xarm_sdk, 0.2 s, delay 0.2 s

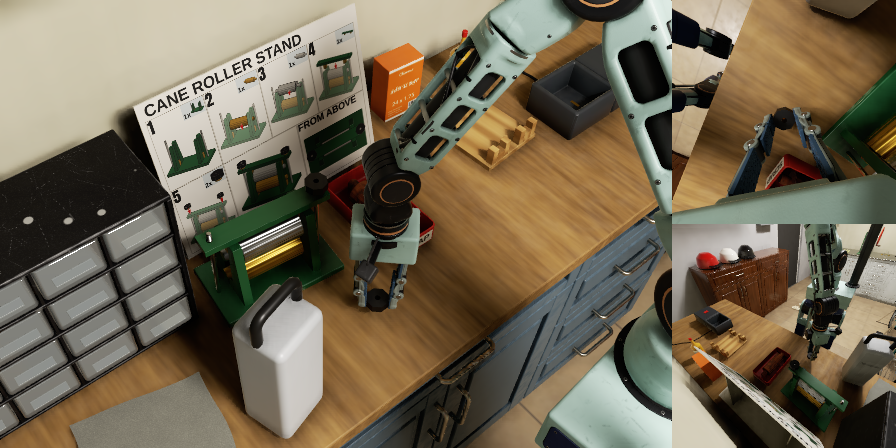R 427 97 878, 0 0 -100, 74 67 0, 34. Base. Camera -9 615 1876, 45 -44 -77, -68 -73 1
arm.set_servo_cartesian([427.4, 96.7, 877.9, 179.8, 0.2, 131.9])
arm.set_gripper_position(210)
base.move(0.0, 0.0, 0.0)

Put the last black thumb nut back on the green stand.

arm.set_servo_cartesian([435.8, 99.7, 937.8, 180.1, 0.0, 141.8])
arm.set_gripper_position(0)
